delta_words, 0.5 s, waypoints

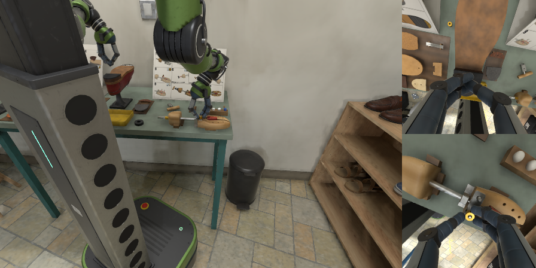R 5 405 756, 0 100 0, 88 0 48, 11, tips 0 -15 146, 12 12 147, -12 13 147. L -435 238 965, 0 100 0, 100 0 3, 0, tips 0 0 142, 12 0 145, -12 -2 145. Base. Camera 1265, 1 56 83, 100 -2 0

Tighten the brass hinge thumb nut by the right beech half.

R down 1 away 1 cw 19 close 11t500506498i500497498m500495498 L open 1t500481487i500517490m500516491 B500500500
